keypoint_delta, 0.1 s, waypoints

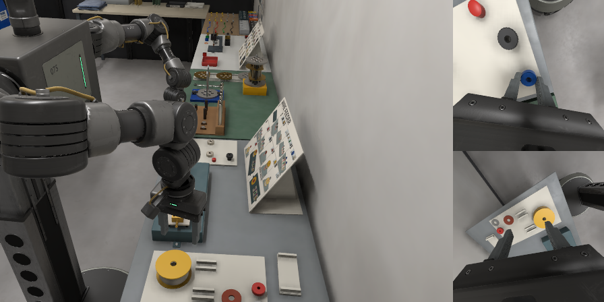R -81 593 563, 0 100 0, -95 0 32, 66. L -192 822 1351, 0 100 0, -82 0 57, 31. Camera 1705, 2 54 84, 100 -4 0

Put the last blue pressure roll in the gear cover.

R500500500499500500500500500 L499479500504500497497500503
